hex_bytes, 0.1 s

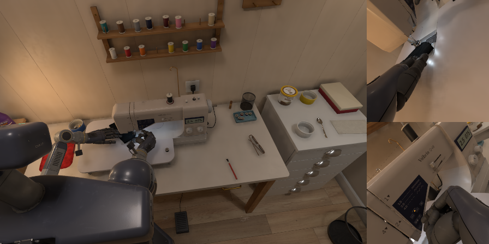R -242 836 637, -47 24 85, 88 1 48, 0, tips 21 44 80, 17 47 124, 6 43 74, -10 40 66, -22 38 60. L -472 952 632, 11 99 12, -85 16 -51, 29, tips 56 -104 74, 27 -143 97, 5 -154 101, -18 -145 98, -40 -123 85. Base. Camera 1749, -3 77 64, 100 4 0

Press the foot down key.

800800800800800800FFF8008008008008008008008008008008008008008008008338077FB8017ED7ABB76800800800800800800800800800800800800800800800800800800
